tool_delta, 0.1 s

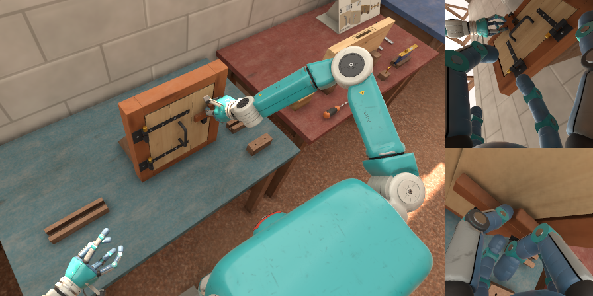R 57 805 703, -45 65 61, 79 -2 61, 36, tips 0 -17 126, -17 0 79, 0 32 127, -30 0 124. L -214 876 245, 53 8 85, -4 100 -7, 126, tips 0 74 123, 35 0 123, 0 -75 123, -5 0 122. Camera 1078, 9 83 55, 99 -11 0

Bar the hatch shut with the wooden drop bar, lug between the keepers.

R498500502500500499485t500507497i500500500m500491498r500500500 L500500500t500501500i500500500m500501500r500500500
